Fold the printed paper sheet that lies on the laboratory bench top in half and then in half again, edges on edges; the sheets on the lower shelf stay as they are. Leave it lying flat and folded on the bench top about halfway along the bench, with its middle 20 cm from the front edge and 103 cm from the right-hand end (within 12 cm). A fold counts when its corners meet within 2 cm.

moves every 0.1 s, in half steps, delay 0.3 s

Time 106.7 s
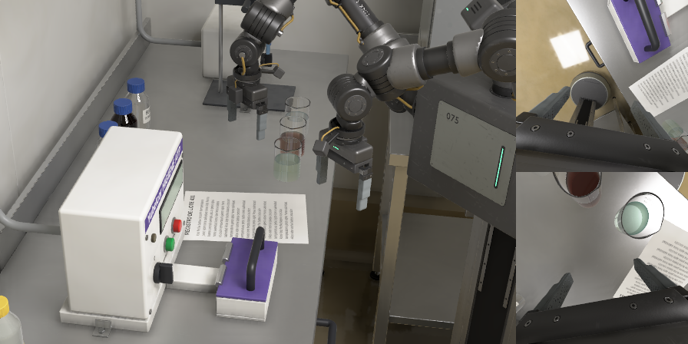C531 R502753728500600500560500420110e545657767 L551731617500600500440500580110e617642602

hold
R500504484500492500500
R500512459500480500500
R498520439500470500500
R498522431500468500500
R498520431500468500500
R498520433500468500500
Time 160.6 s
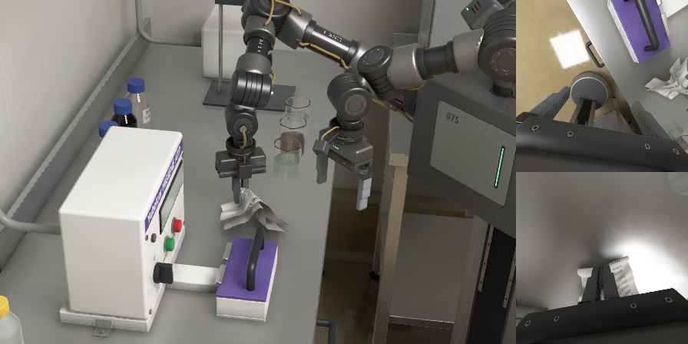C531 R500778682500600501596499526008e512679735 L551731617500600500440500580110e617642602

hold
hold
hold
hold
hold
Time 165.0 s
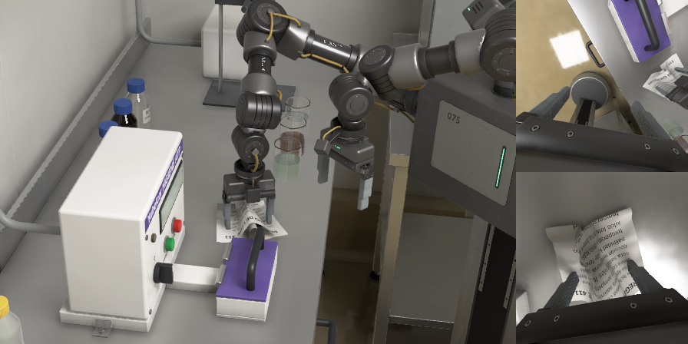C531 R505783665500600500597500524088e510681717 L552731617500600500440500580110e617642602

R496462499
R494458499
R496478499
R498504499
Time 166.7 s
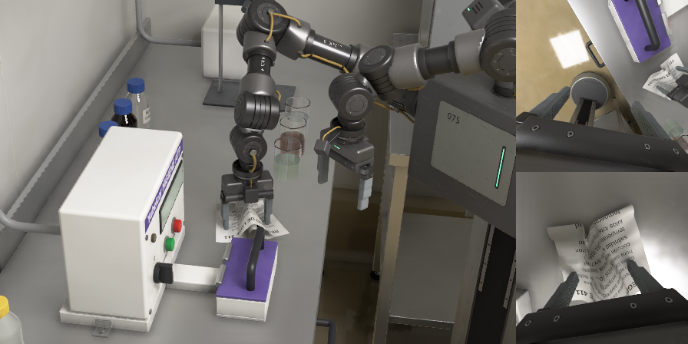C531 R504783664500600500597500524088e510680716 L552731617500600500440500580110e617642602

R499518502500500500490
R497518503500500500490
R497518503500500500490
R497518503500500500490
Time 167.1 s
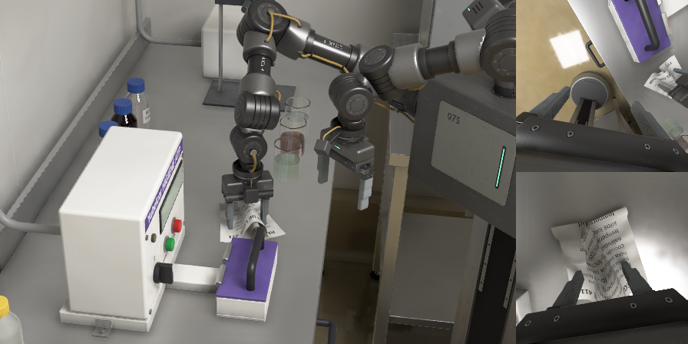C531 R504783664500600500597500524068e510680716 L552731617500600500440500580110e617642602

R499518502500500500490
R499518502500500500490
R497518503500500500490
R497518503500500500490
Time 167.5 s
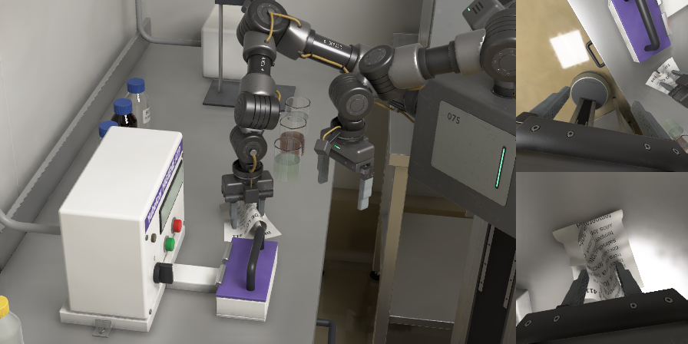C531 R504783664500600500597500524049e510680716 L552731617500600500440500580110e617642602

hold
hold
R497510505500500500490
R497498505
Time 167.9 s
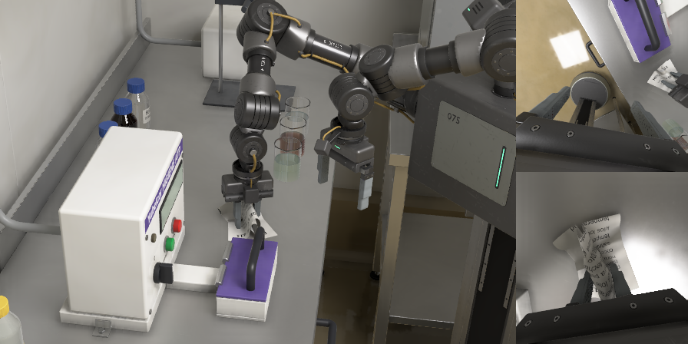C531 R504783664500600500597500524031e510680716 L552731617500600500440500580110e617642602

R499488502500500500491
R500480500
R502478500500500502496
R502478500
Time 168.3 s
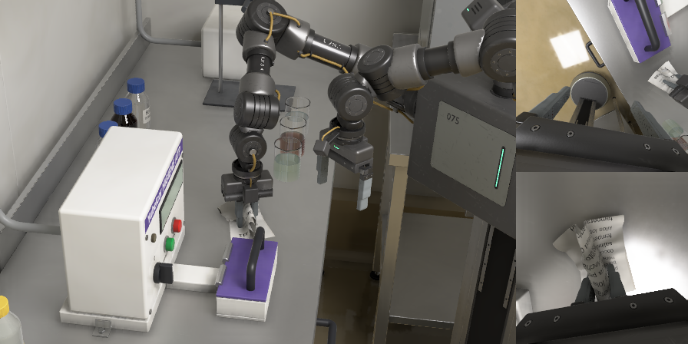C531 R503782664500600500597500524015e510680717 L551731617500600500440500580110e617642602

R500484500500500500497
hold
R498500500500500500505
R500500500
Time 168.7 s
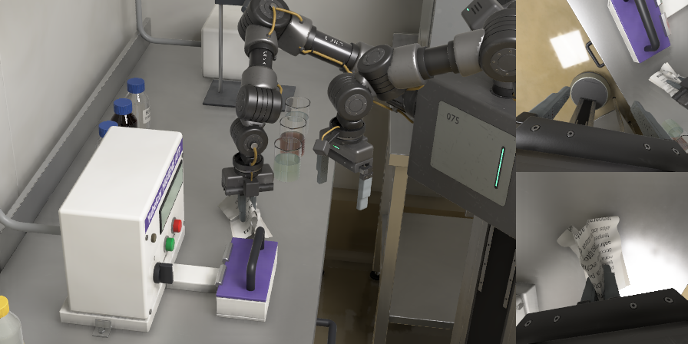C531 R504778664499600500597501524009e511677717 L551731617500600500440500580110e617642602

hold
hold
R502500500500500500495
R502496500
